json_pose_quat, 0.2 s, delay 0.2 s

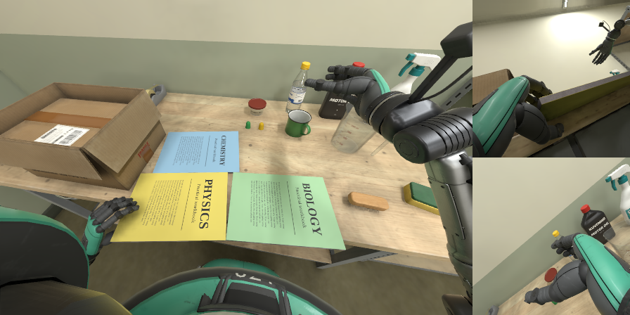R 494 -117 287, 56 80 -22, 82 -57 4, 91, tips 29 -4 125, 21 104 124, 4 101 125, -12 102 122, -28 101 104. L 223 331 6, 80 -56 -21, -18 12 -98, 39, tips 15 -20 124, 21 -74 125, 4 -74 125, -13 -75 122, -28 -77 109. Camera 107 13 454, 63 11 -77, 16 -99 -1
{"right": {"position": [0.494, -0.117, 0.287], "rotation": [0.278, -0.684, -0.374, -0.560], "gripper": 0.091, "thumb": [0.029, -0.004, 0.125], "index": [0.021, 0.104, 0.124], "middle": [0.004, 0.101, 0.125], "ring": [-0.012, 0.102, 0.122], "little": [-0.028, 0.101, 0.104]}, "left": {"position": [0.223, 0.331, 0.006], "rotation": [0.287, -0.361, 0.689, -0.558], "gripper": 0.039, "thumb": [0.015, -0.020, 0.124], "index": [0.021, -0.074, 0.125], "middle": [0.004, -0.074, 0.125], "ring": [-0.013, -0.075, 0.122], "little": [-0.028, -0.077, 0.109]}}

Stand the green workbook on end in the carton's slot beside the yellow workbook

{"right": {"gripper": 0.040, "thumb": [0.039, 0.048, 0.119], "index": [0.021, 0.099, 0.125], "middle": [0.004, 0.100, 0.125], "ring": [-0.012, 0.101, 0.122], "little": [-0.028, 0.099, 0.104]}, "left": {"gripper": 0.040, "thumb": [0.015, -0.019, 0.124], "middle": [0.004, -0.075, 0.125], "little": [-0.027, -0.077, 0.109]}}
